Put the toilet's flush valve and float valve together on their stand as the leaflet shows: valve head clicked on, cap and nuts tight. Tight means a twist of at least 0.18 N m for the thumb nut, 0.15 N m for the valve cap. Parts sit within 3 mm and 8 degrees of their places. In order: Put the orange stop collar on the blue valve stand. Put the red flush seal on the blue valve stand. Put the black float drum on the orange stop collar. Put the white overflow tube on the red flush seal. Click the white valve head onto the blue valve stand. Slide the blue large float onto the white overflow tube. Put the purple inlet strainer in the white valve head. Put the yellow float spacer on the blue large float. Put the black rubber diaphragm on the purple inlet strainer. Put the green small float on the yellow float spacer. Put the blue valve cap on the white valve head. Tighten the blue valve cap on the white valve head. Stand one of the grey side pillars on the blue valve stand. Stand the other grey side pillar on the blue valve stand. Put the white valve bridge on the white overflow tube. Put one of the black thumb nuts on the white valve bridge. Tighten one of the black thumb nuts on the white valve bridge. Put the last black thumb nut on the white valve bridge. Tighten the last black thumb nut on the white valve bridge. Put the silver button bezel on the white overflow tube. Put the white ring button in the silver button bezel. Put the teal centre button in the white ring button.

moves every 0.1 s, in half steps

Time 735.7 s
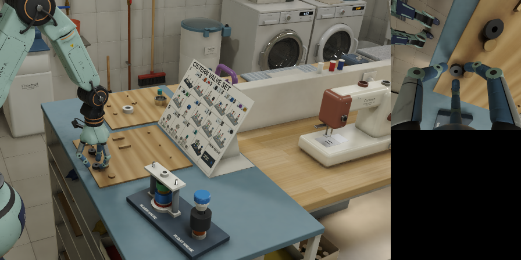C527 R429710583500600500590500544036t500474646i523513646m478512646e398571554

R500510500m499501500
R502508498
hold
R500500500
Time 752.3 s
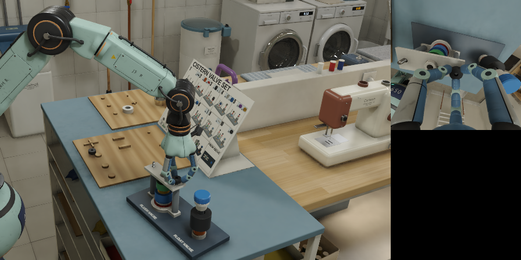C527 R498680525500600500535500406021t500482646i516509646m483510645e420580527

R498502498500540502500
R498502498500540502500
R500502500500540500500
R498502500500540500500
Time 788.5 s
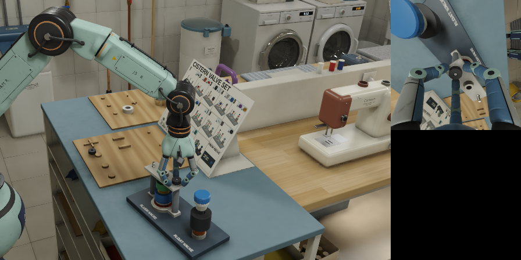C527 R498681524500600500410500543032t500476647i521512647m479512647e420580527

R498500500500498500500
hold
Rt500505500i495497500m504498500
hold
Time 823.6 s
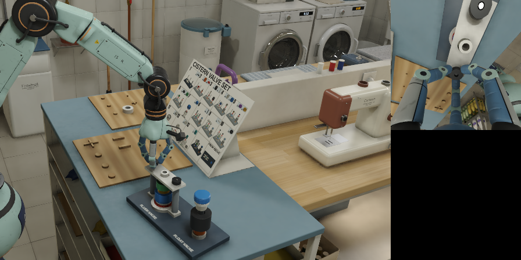C527 R481680545500600500410500457021t500483646i516510646m483510646e408572535

R500502500500506500500
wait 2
Rt499505498i493498497m508494496
Rt500501500i499500500m501499500
Rt500498500i502501500m498501500
Rt500496500i503502500m497502500
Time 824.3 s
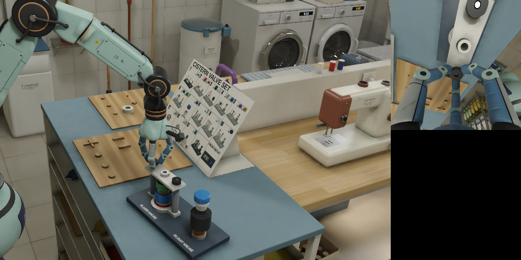C527 R481680545500600500409500459023t500482647i517511646m481511647e408572535

Ri503502500
hold
Rt500497500i501500500
hold
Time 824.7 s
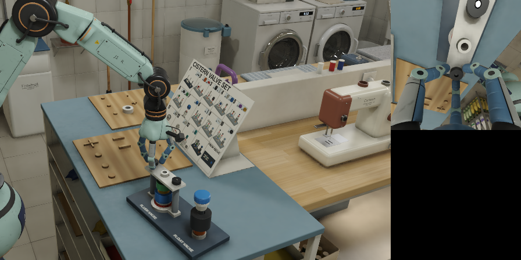C527 R481681545500600500409500459030t500478647i520512646m479512646e408572535

R498500500500496500500i501500501
R498498500500490500500
R498496500500480500500
R498496500500470500500
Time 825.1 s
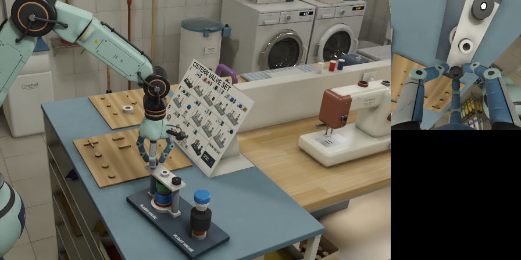C527 R480680545500600500414500449032t500476647i521512647m479512646e407571535

R498498500500460500500
R500498500500446500500
R502500500500428500500
R500500500500410500500
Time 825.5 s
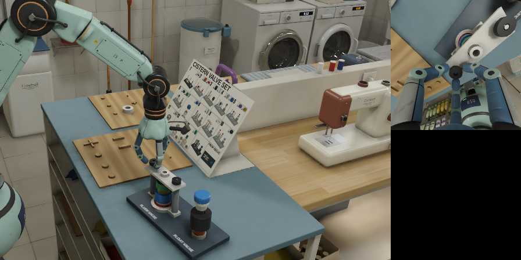C527 R481680545500600500439500420032t500476647i521512647m479512646e407571535

R500500500500400500500
R500500500500398500500
R498500500500398500500
R498500500500398500500
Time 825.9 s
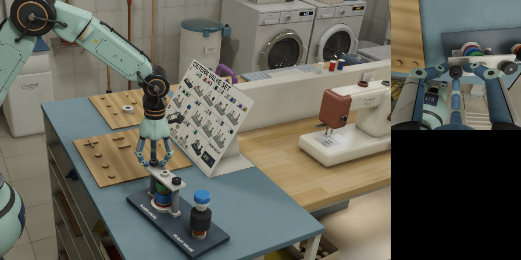C527 R480680546500600500512500401032t500476647i521512647m479512646e407571535

R500500500500396500500
R502502500500396500500
R502502500500396500500
R500500500500396500500
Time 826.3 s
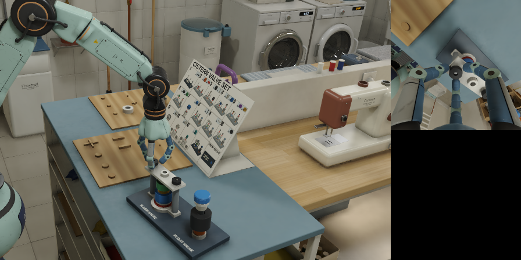C527 R480680546500600500584500446032t500476647i521512647m479512646e407571535

R500500500500396500500
R500500500500396500500
R500500500500394500500
R500500500498396500500
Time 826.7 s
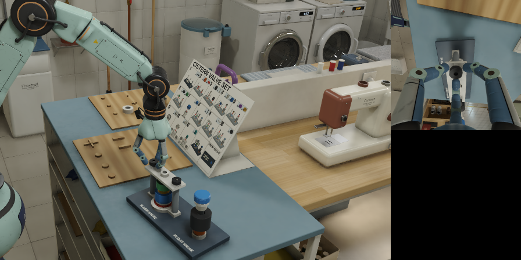C527 R480680546500600500599500513032t500476647i521512647m479512646e407571534

R500500498498398500500
R500500500500394500500
R500500500500394502500
R500500502500394500500
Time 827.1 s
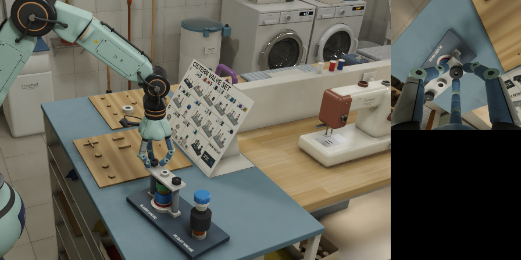C527 R480680546500600500561500579032t500476647i521512647m479512646e407571535

R500500502500396500500
R498500500500396500500
R498502500500398500500
R500500500500394500500
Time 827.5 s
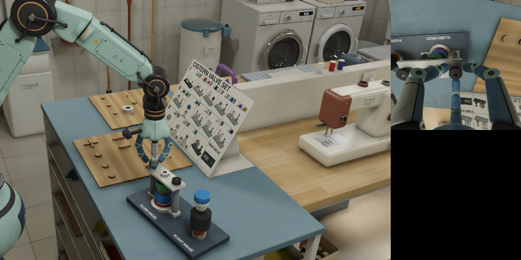C527 R480680546500600500478500598032t500476647i521512647m479512646e407571535

R500500500500394500500
R500500500500396500500
R500500500500402500500
R500500500500414500500
